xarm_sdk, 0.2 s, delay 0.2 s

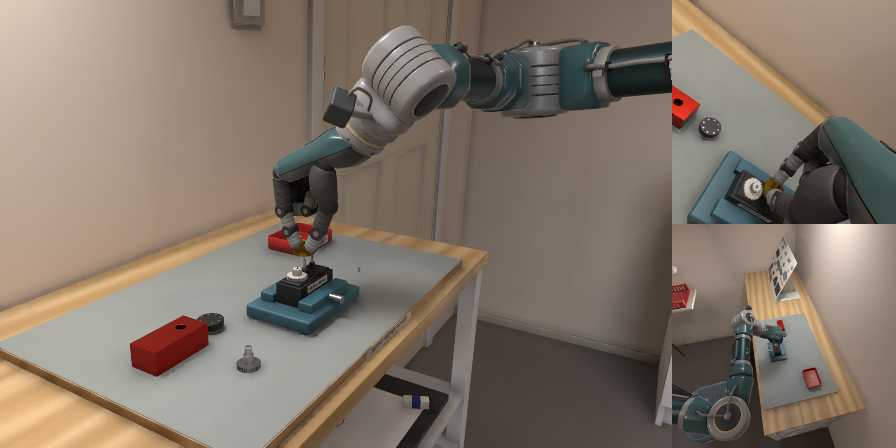R 559 25 103, 5 0 -100, 100 -5 5, 0, tips 15 35 124, 16 56 125, 7 44 68, -10 41 60, -21 40 54. Base. Camera 240 559 318, 44 -85 -30, -88 -47 2
arm.set_servo_cartesian([559.3, 24.9, 103.1, 177.1, -0.1, 87.3])
arm.set_gripper_position(0)
arm.move_thumb(15.0, 35.5, 124.2)
arm.move_index(16.0, 56.3, 125.5)
arm.move_middle(6.7, 44.3, 67.7)
arm.move_ring(-9.8, 41.1, 59.6)
arm.move_little(-21.2, 40.2, 53.7)
base.move(0.0, 0.0, 0.0)

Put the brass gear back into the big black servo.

arm.set_servo_cartesian([560.1, 19.4, 99.2, 177.4, 0.1, 87.3])
arm.move_thumb(15.2, 39.4, 123.1)
arm.move_index(16.2, 52.4, 124.3)
arm.move_middle(6.6, 44.3, 67.9)
arm.move_ring(-9.9, 41.1, 59.8)
arm.move_little(-20.8, 40.2, 53.7)
